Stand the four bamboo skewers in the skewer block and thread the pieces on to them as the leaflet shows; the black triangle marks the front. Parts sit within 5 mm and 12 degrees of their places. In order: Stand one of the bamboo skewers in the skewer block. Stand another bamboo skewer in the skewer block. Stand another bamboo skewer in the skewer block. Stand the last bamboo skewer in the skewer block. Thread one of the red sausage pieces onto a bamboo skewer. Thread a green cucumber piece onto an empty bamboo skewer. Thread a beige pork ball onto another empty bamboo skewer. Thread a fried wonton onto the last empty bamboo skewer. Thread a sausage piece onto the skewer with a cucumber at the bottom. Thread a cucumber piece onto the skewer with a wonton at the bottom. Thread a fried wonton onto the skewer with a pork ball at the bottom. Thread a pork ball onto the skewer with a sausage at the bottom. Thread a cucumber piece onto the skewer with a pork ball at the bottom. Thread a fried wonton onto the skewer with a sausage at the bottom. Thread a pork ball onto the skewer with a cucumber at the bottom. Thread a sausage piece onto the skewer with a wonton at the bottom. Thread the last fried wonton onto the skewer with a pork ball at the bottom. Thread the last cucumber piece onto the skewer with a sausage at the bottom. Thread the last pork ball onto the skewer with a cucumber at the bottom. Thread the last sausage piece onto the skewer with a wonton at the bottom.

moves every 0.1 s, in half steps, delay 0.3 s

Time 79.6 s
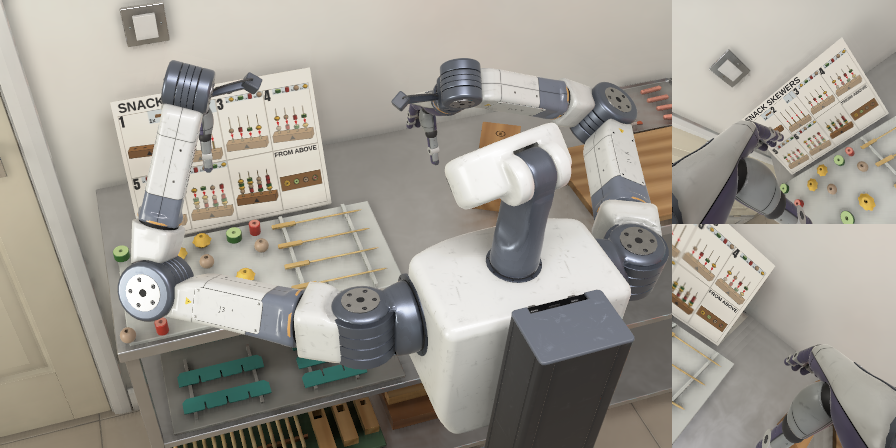C544 R539749572500600500471500596096t515488623i521606624m504606625r487607622l472604602e620733568 L438728543499600500529500404096t515512623i521394624m504394625r487393622l472396602e425746476

hold
R500496500 L500496500
R500484500e500484500 L500484500e500484500
R500468500e500468500 L500468500e500468500
R500454500e500456500 L500454500e500456503
R501450499e499454499 L501450499e501454504
R500458500e500462500 L500458500e501462504
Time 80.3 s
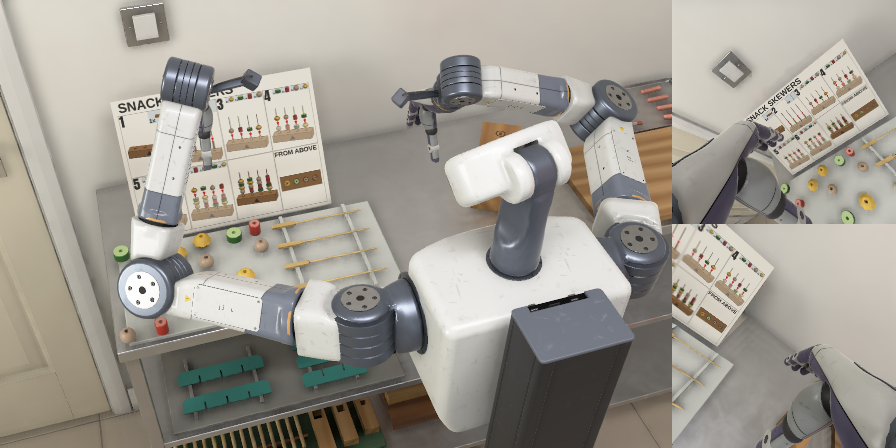C544 R539747572500600500471500596096t515488623i521606624m504606625r487607622l472604602e620732568 L437726543500600500529500404096t515512623i521394624m504394625r487393622l472396602e425745476

R500466500e500464500 L500466500e501466501
R499462501e500460500 L499462501e499460499
R500462500e500462500 L500462500e499460499
R501464499e500466500 L501464499e500464500
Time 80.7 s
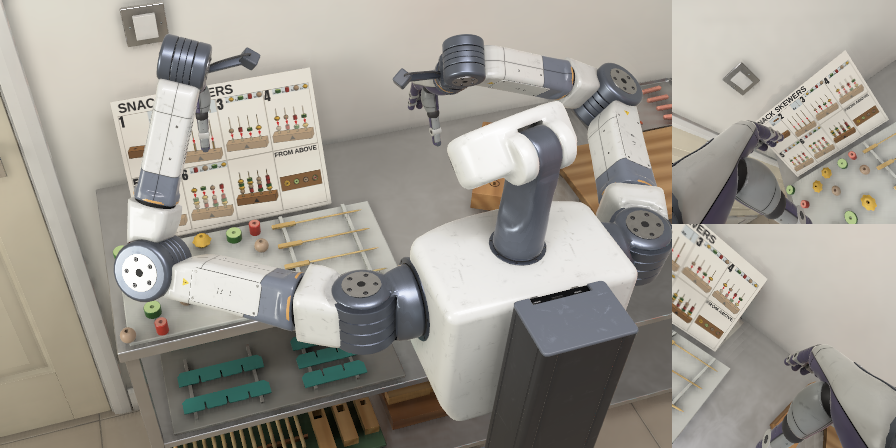C544 R539737572500600500471500596096t515488623i521606624m504606625r487607622l472604602e620722568 L438716543499600500529500404096t515512623i521394624m504394625r487393622l472396602e425736477

R500466500e500466500 L500468500e500468500
R500468500e500466500 L499468501e500468500
R500472500e501468501 L500472500e499468496
R500484500e501480501 L500484500e497478492
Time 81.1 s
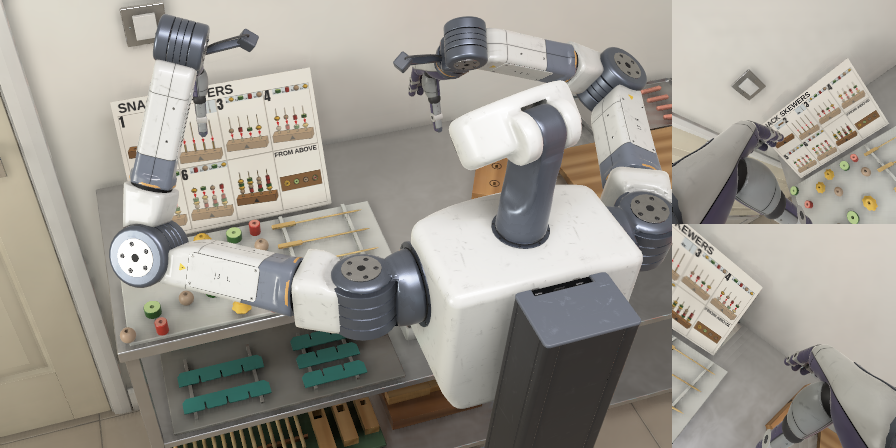C544 R539729572500600500471500596096t515488623i521606624m504606625r487607622l472604602e620714568 L438708543499600500529500404096t515512623i521394624m504394625r487393622l472396602e425728477

hold
hold
hold
hold
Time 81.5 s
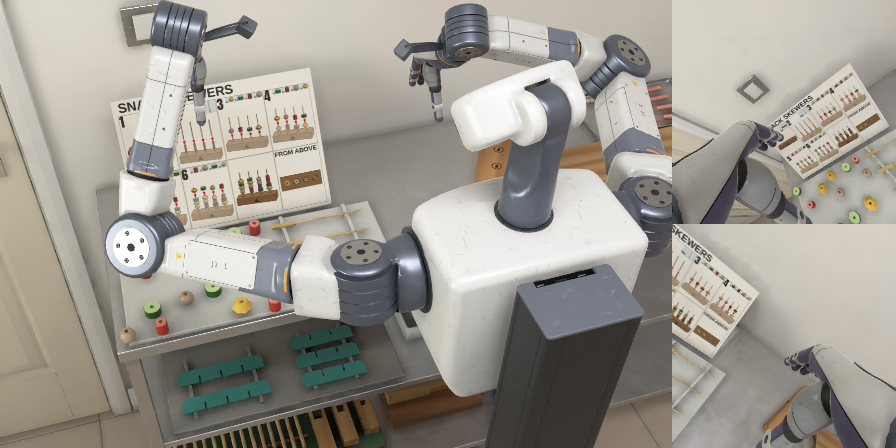C544 R539724571500600500471500596096t515488623i521606624m504606625r487607622l472604602e620708568 L438703543499600500529500404096t515512623i521394624m504394625r487393622l472396602e425721476

hold
B500497499
B500489495
B500478491
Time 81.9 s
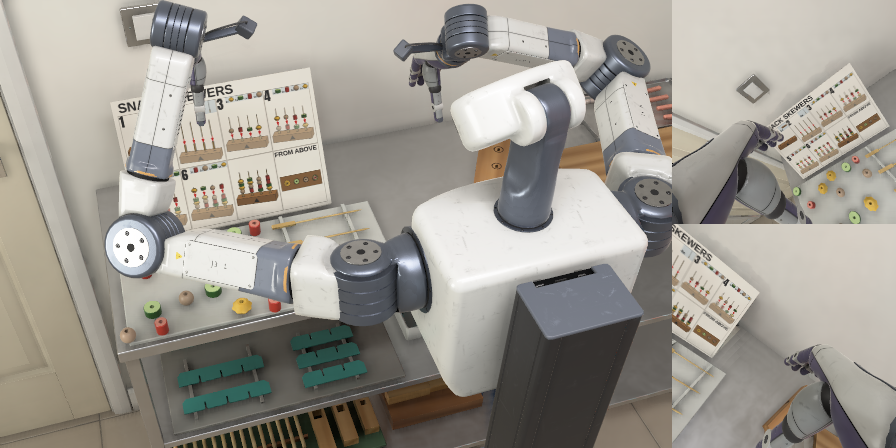C544 R539724572500600500471500596096t515488623i521606624m504606625r487607622l472604602e620708568 L438703543499600500529500404096t515512623i521394624m504394625r487393622l472396602e425721476

B500468487
B500459484
B501451480
B502445477
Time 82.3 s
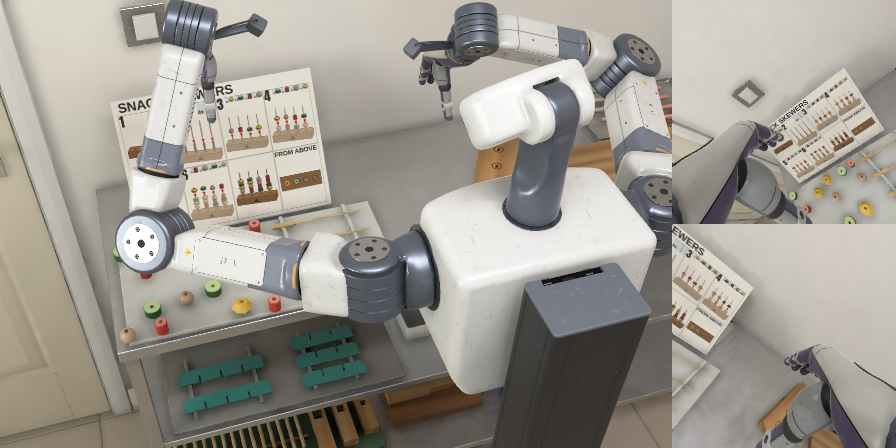C544 R546724574501600500472500596096t515488623i521606624m504606625r487607622l472604602e626708569 L444704547500600500527500404096t515512623i521394624m504394625r487393622l472396602e430721479

B503439475
B504435474
B506433473
B508433472
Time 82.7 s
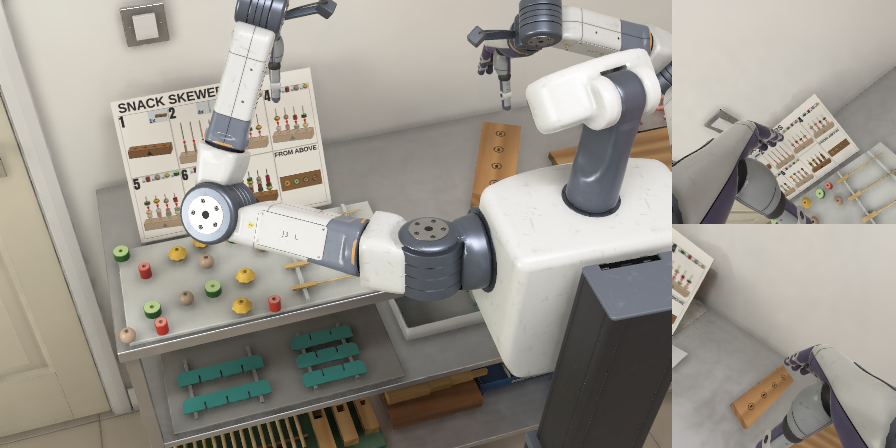C544 R576724581501600500479500598096t515488623i521606624m504606625r487607622l472604602e653708571 L473703561500600500521500402096t515512623i521394624m504394625r487393622l472396602e451721493

B508434473
B509437474
B510442476
B510447478
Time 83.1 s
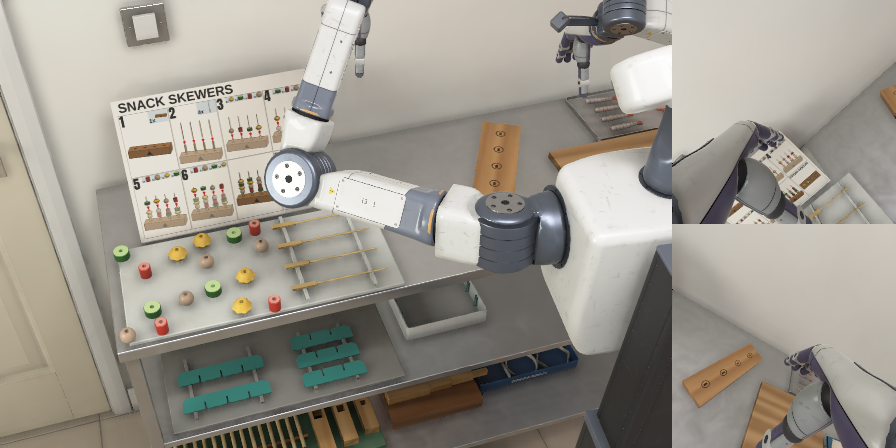C544 R615724591500600500487500599096t515488623i521606624m504606625r487607622l472604602e689708574 L510703580499600500513500401096t515512623i521394624m504394625r487393622l472396602e482721513

B510454481
B509462484
B507472488
B504482492
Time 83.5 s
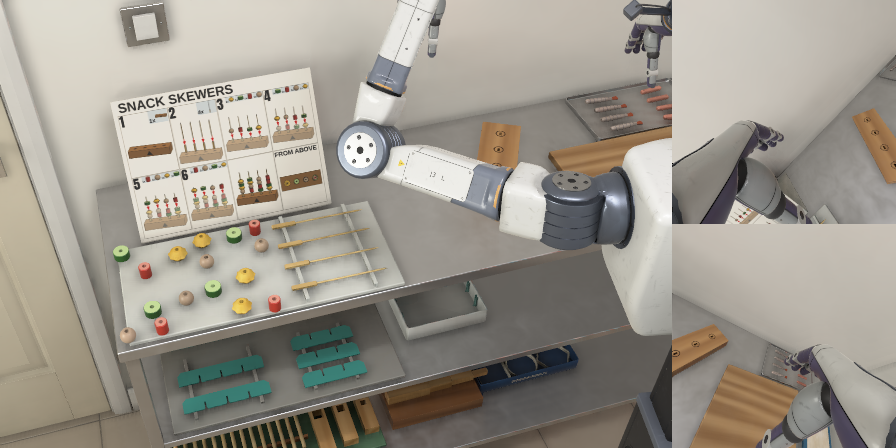C544 R648724598500600500494500600096t515488623i521606624m504606625r487607622l472604602e722708576 L543703594499600500506500400096t515512623i521394624m504394625r487393622l472396602e511721530

B502491496
hold
hold
hold
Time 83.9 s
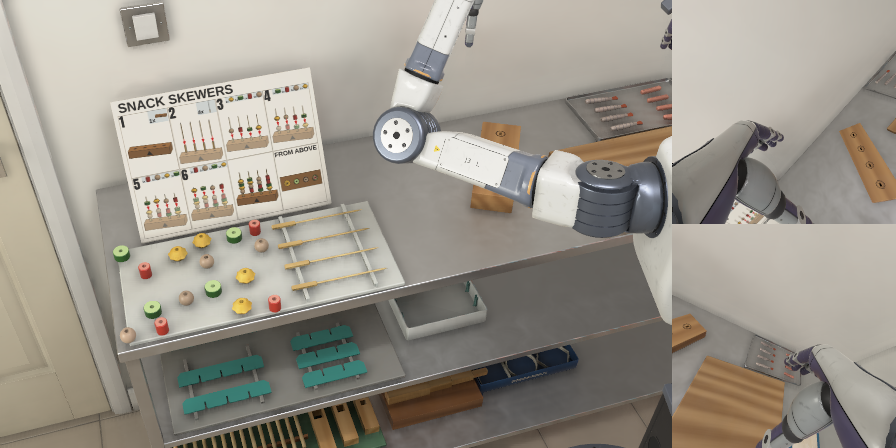C544 R663724602500600500497500600096t515488623i521606624m504606625r487607622l472604602e739708576 L558703601499600500503500400096t515512623i521394624m504394625r487393622l472396602e527721539

hold
hold
hold
Lr500504501
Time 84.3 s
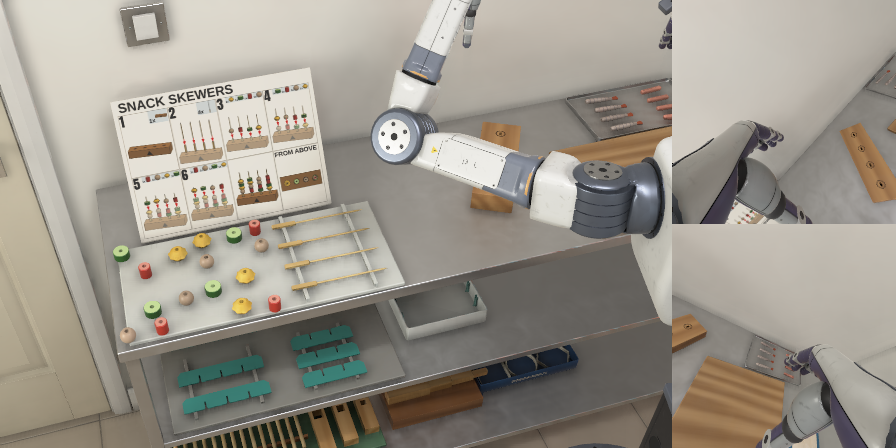C544 R662724601501600500497500600096t515488623i521606624m504606625r487607622l472604602e740708576 L557703601499600500503500400096t515512623i521394624m504394625r487393622l472396602e527721539

Li501500500m501500500r500524499l501512505
Li502500500m502500500r501558481l505543504
Lr502560455l507563481
Li502500500r502538451l505550456
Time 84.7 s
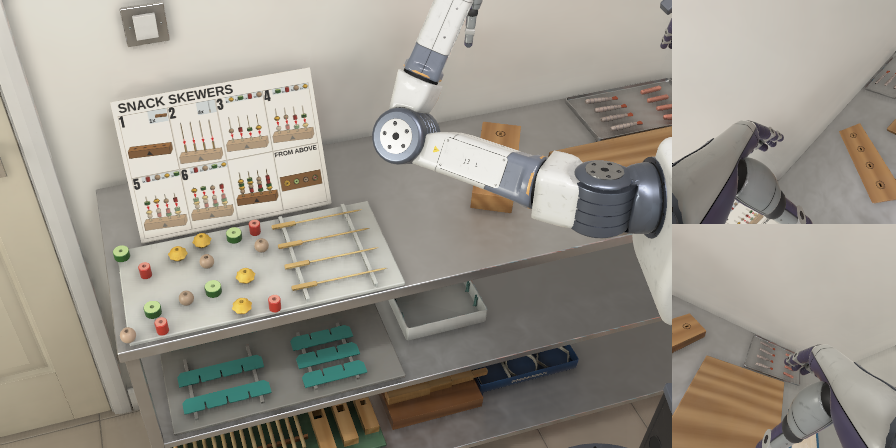C544 R662724601500600500497500600096t515488623i521606624m504606625r487607622l472604602e740708576 L557703601499600500503500400096t515512623i521394624m504394625r487396622l472396602e527721539

Lr501511467l503523458
Lr501501488
Lr501500498l500499491
R499502499 L497502500t500492501i500511501m500508500r500500495l500499495
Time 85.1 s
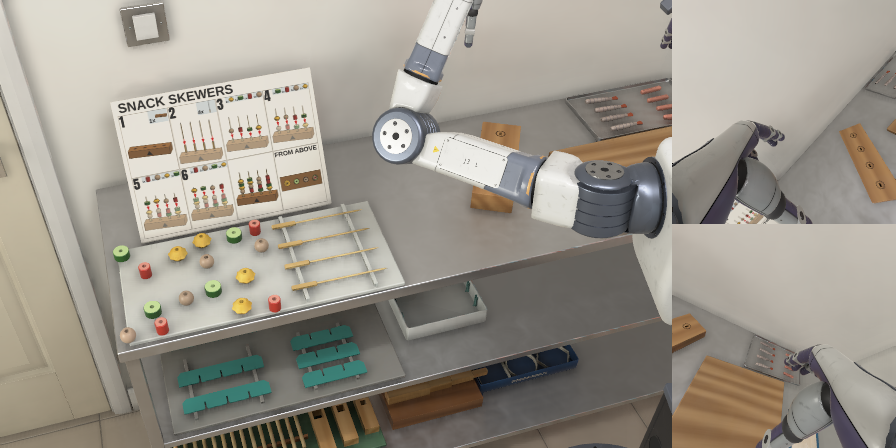C544 R662724601500600500497500600096t515488623i521606624m504606625r487607622l472604602e740708576 L557703601499600500503500400096t515512623i523395624m506394625r489460576l478462575e527721539

R493508499500498503500e504498499 L489508494500498500500t500488501i500515501m500512500e486496478
R489516497500496506500e507496496 L477518489500496500500t500487501i500513500m500512500e472494451
R480526495502496507500e510496496 L462530479500496500500t500488500i500511500m500512500e462494427
R474534492502494510500e510496496 L449540475500494500500t500487500i500512500m500512500
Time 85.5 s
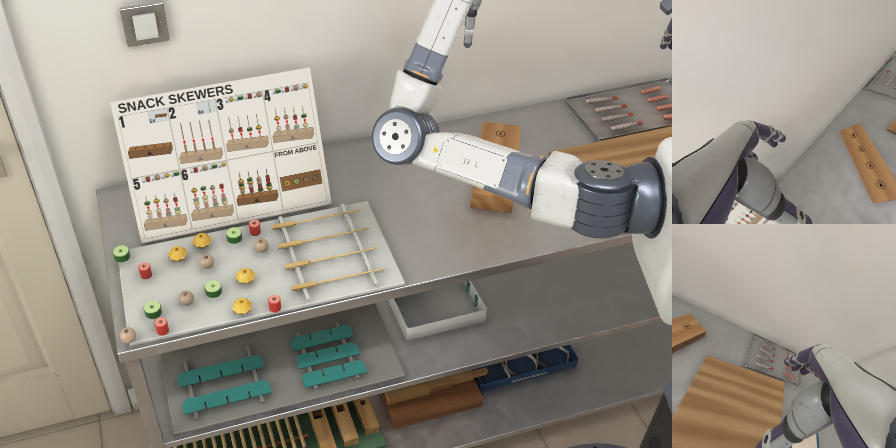C544 R662725601500600500497500600096t515488623i521606624m504606625r487607622l472604602e740708576 L557704601499600500503500400093t515508624i524401626m506398625r490460568l478461560e527721539

R470540493500492511500e511504497 L440548472501492499500t500487500i500513500m500512500
R470542493502492513500 L437554473501492499500t500488500i500512500m500512500
R467546493502492513500 L435558473500492500500t500489500i500512500m500512500
R467544493502492513500 L435556473500492500500t500490500i500510500m500512500
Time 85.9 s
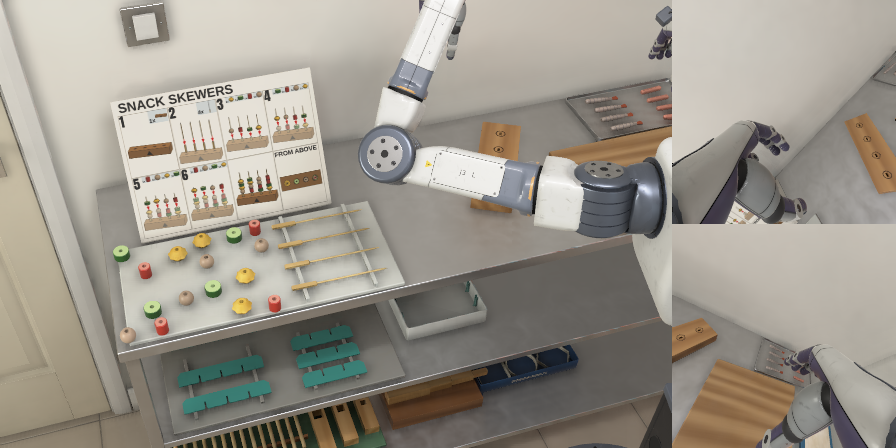C544 R657731600494600501493499600096t515488623i521606624m504606625r487607622l472604602e742707576 L548711597499600500507500400061t515492624i524418625m506414625r490460566l478461559e520721525

R466544492500492514500 L435554473500492500500t500491500i500505500m500510500
R466544492502492516500 L436554474500492500500t500497500i500503500m500505500
R467546493503492514500 L439556477500492500500t500497500m500503500
R467544493502492513500 L442556480501492499500i500502500
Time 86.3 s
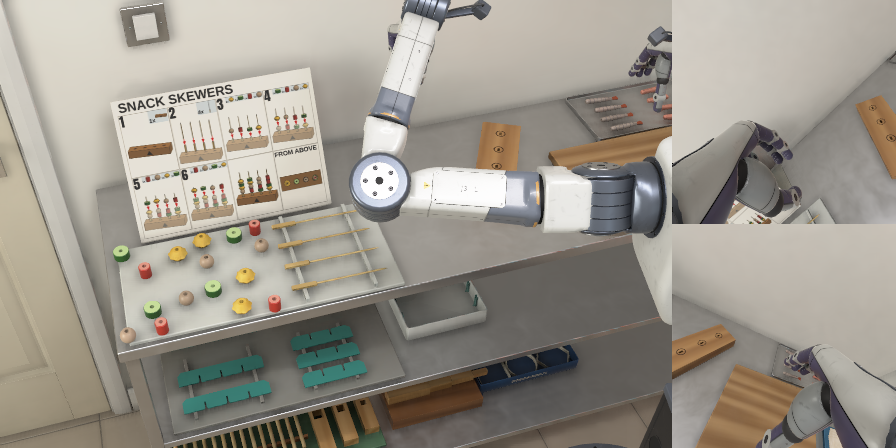C544 R650740599485599501487497599096t515488623i521606624m504606625r487607622l472604602e742713576 L534723591499600500513500401033t515478624i524432625m506429625r490460566l478461559e514718501

R467544493502492513500 L442558482501492499500t501491498i499505499m500505498r500499499l501500499
R466546492502492513500 L440560484500494500500t500499500i500501500m500501500r500499500l501500500
R467546491502492513500 L440562484500494500500t500499500i500499500
R469546492500492514500 L440564484501494501500
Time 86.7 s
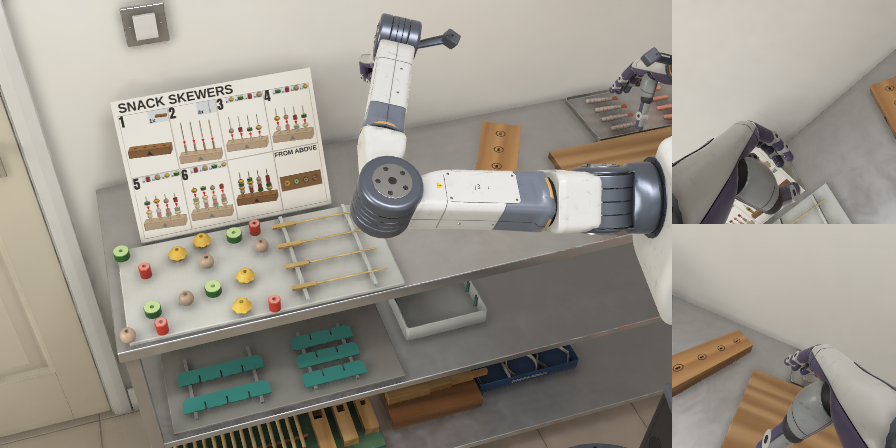C544 R642750597475597501481495598096t515488623i521606624m504606625r487607622l472604602e741722576 L521735586500600500519500402026t515475624i524434625m506433625r490460566l478461559e515706483

R469546495500492514500 L440564484501494501500
R469546495502492513500 L442566485500494500500
R467544493503492514500 L443568489500494500500
R469542495503492514500 L448568491500494500500
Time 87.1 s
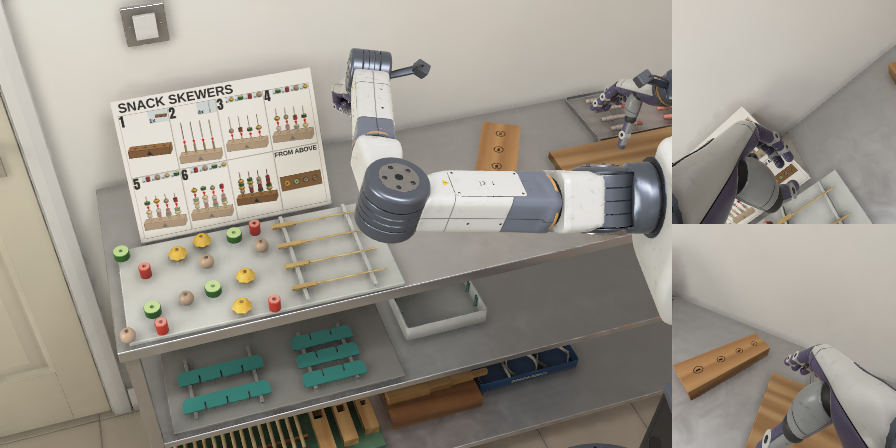C544 R635760595465594499476492597096t515488623i521606624m504606625r487607622l472604602e740730576 L508749582500600500523500403023t515472624i524434625m506434625r490459566l479461559e517701476

R470540496500494511500 L452564489
R475536497502494510500 L457556489501496501500
R482526499500496508500 L469542492
R490518499500498506500 L480526495499498501500
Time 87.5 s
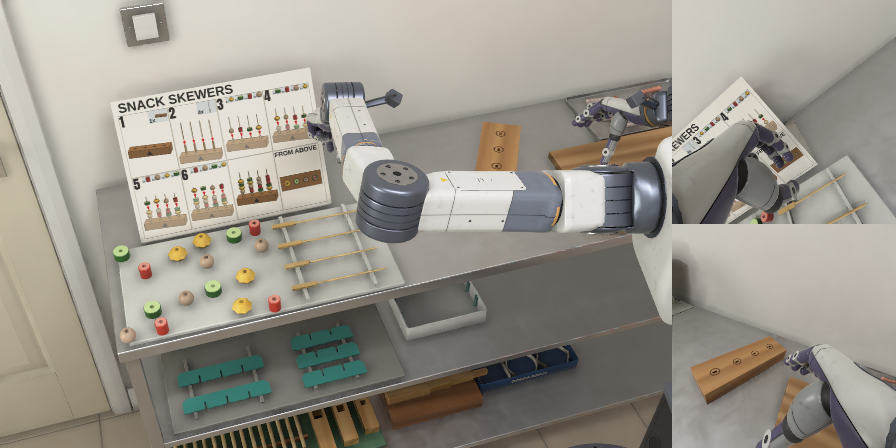C544 R627769594457590498471488595096t515488623i521606624m504606625r487607622l472604602e739740574 L496764579500600500527500404023t515472624i524434625m506434625r490459566l479461559e517702476

L491512497
hold
hold
L500508500
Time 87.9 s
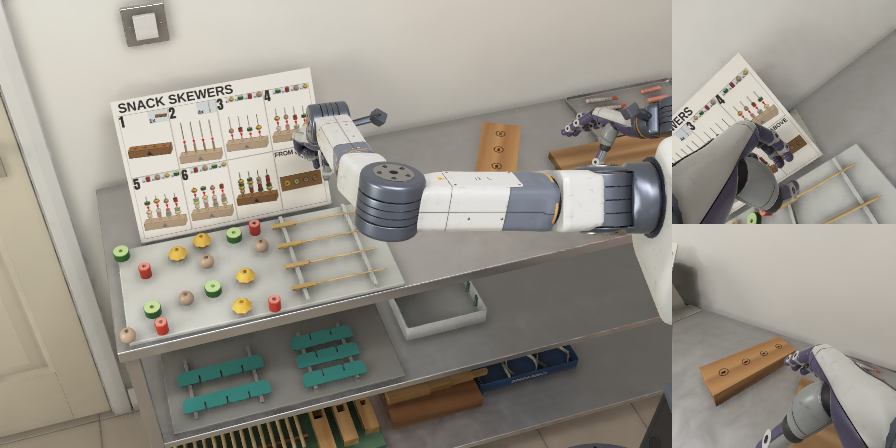C544 R624774594452588497469486594096t515488623i521606624m504606625r487607622l472604602e738745573 L490772578500600499529500404023t515472624i524434625m506434625r490459566l479461559e517703478

L499520501
L497538503
L496550501500502500500
L494562500
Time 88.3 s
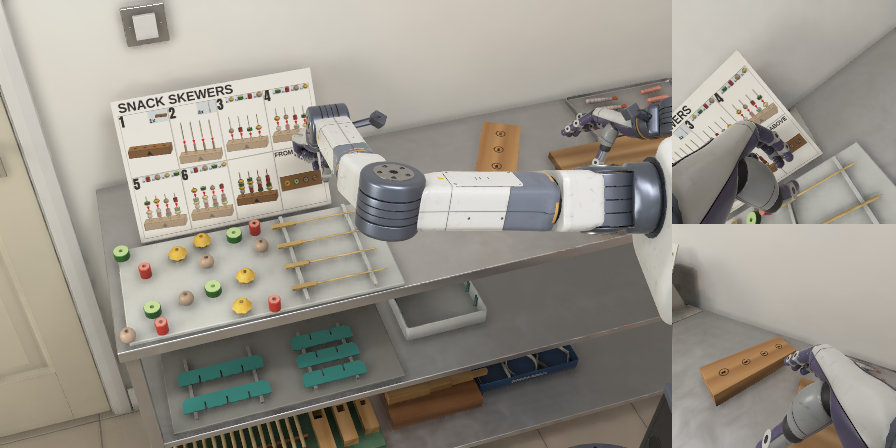C544 R624774594452588497469486594096t515488623i521606624m504606625r487607622l472604602e738746572 L489773578499600499529500404023t515472624i524434625m506434625r490459566l479461559e517703478

L493568502
L493564502500502500500
L494556500
L497542500
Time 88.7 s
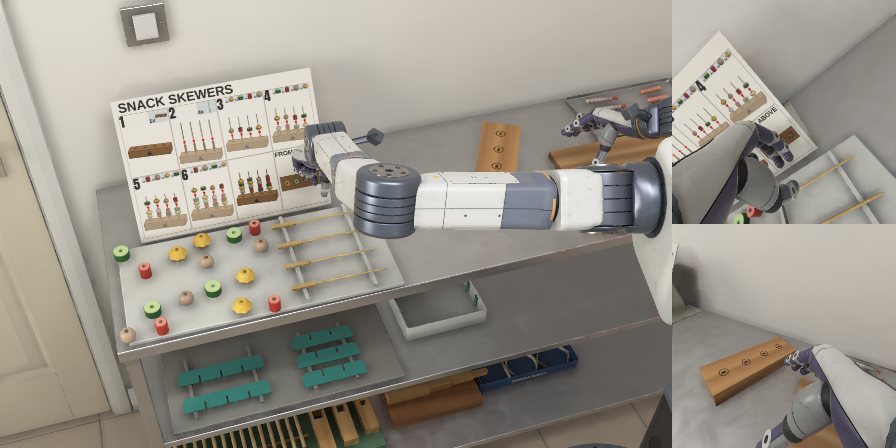C544 R624774594452588497469486594096t515488623i521606624m504606625r487607622l472604602e738746572 L488785578500600499528499404023t515472624i524434625m506434625r490459566l479461559e516706481

L499530501
R500500500 L499514501501502501500
hold
L500500500500500500500
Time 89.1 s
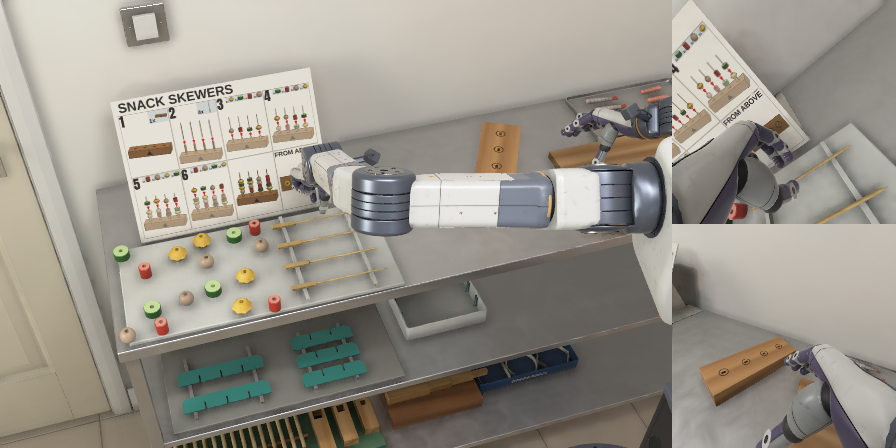C544 R624774594452588497469486594096t515488623i521606624m504606625r487607622l472604602e738746572 L487796578500600499527499404023t515472624i524434625m506434625r490459566l479461559e515710485

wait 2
L497504500
L494508500
L493514499
L490518499500498500500
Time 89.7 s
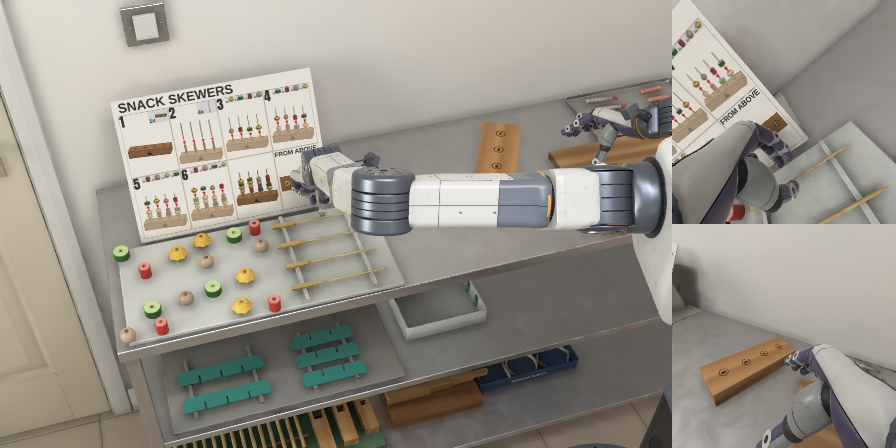C544 R624774594452588497469486594096t515488623i521606624m504606625r487607622l472604602e738746573 L487797579499600500526500404023t515472624i524434625m506434625r490459566l479461559e515710486

L490522499
L493524499
L497524497
L499520499
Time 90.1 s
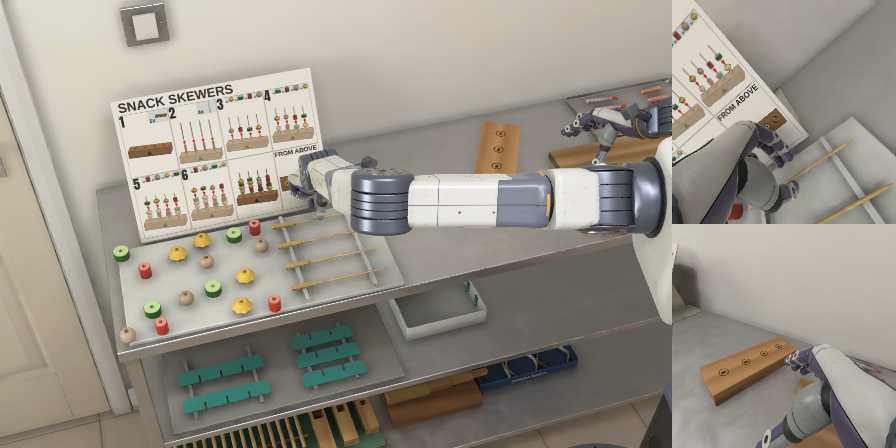C544 R624774594452588497469486594096t515488623i521606624m504606625r487607622l472604602e738746573 L486800578500600500527500404023t515472624i524434625m506434625r490459566l479461559e514712487

L497516500
L499512501
hold
hold
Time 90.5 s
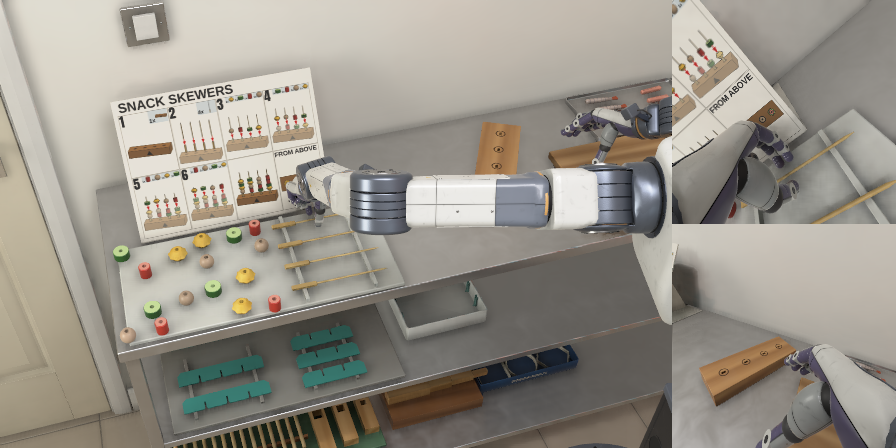C544 R624774594452588497469486594096t515488623i521606624m504606625r487607622l472604602e738746573 L485804578500600500527500404023t515472624i524434625m506434625r490459566l479461559e514714489

hold
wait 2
L499500499
hold
hold
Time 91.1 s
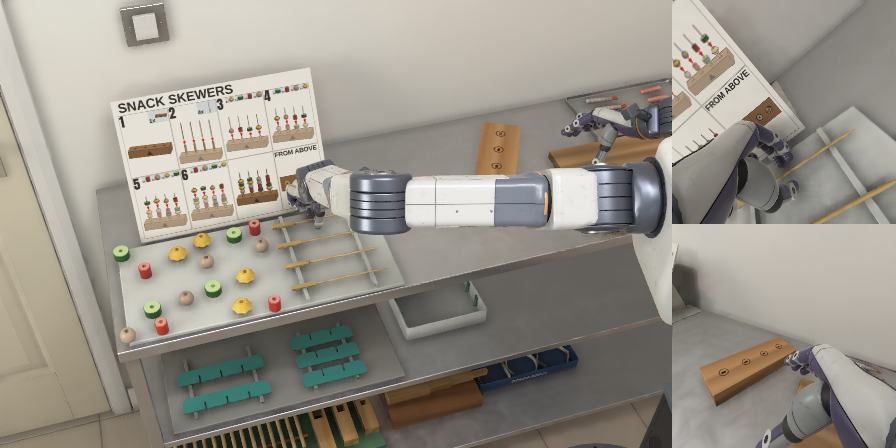C544 R624774594452588497469486594096t515488623i521606624m504606625r487607622l472604602e738746573 L485806578500600500527500404023t515472624i524434625m506434625r490459566l479461559e514714490

hold
Lt500496500i500505500m500505500
hold
Lt500496500i500505500m500505500
Lt500496500i500505500m500505500
Li500505500m500505500
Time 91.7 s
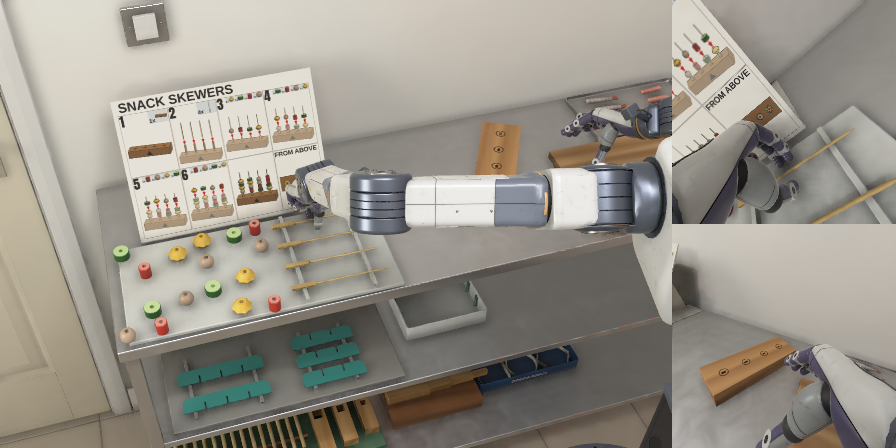C544 R624774594452588497469486594096t515488623i521606624m504606625r487607622l472604602e738746573 L484806578499600500527500404022t515472624i524435625m506435625r490459566l479461559e514714490

Lt500496500i500505500m500505500
Lt499496500i500506500m500505500
Lt499496500i500506500m500505500
Lt500496500i500505500m500505500
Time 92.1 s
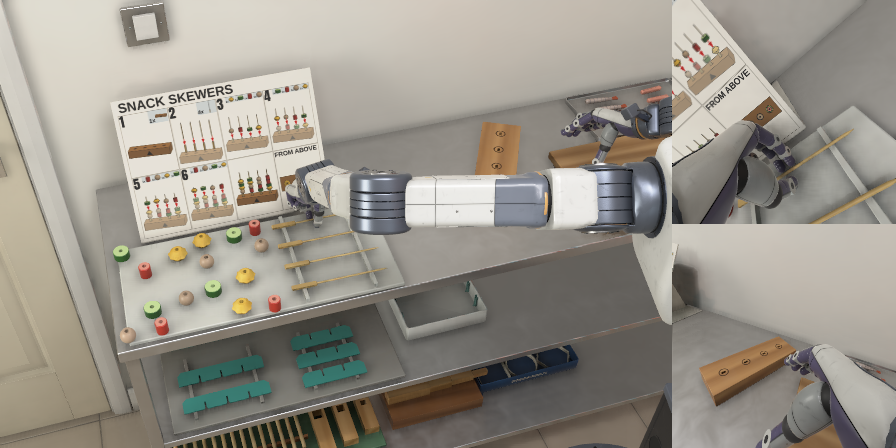C544 R624774594452588497469486594096t515488623i521606624m504606625r487607622l472604602e738746573 L484806578499600500527500404010t516467624i524442626m506442626r490459566l479461559e514714490

Lt500496500
Lt500495500
Lt500498500
Lt502486495i498508497m500507496r500500499l500500499
